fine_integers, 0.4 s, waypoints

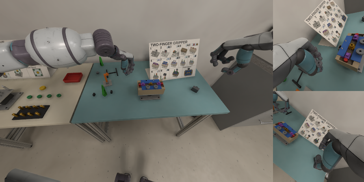R 614 -297 299, 0 -1 -100, 90 43 0, 13, tips 24 34 133, 26 82 135, 9 54 93. L 682 162 165, 0 -4 -100, -94 35 -1, 17, tips 21 -37 153, 34 -74 155, 9 -75 154. Base. Head 11 51. Camera 202 14 561, 62 12 -77, 18 -98 0
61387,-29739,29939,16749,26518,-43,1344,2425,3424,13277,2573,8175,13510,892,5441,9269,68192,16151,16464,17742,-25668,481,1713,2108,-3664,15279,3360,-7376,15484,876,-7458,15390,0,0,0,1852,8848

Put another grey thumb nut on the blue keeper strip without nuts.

61465,-29740,30000,16792,26533,-110,1464,2430,3420,13278,2519,8238,13546,893,5443,9281,67884,6937,15464,21079,-23122,610,215,2299,-5035,14899,3197,-6493,15201,855,-6964,15192,5,-53,7,1802,8825
